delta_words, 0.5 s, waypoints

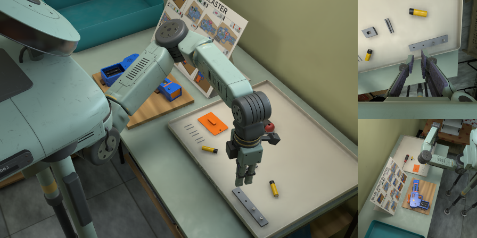R 144 896 678, 0 100 1, 25 1 -97, 18. Base. Camera 1004, -2 71 71, 100 3 0

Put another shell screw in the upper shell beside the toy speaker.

R right 27 down 37 near 48 ccw 15
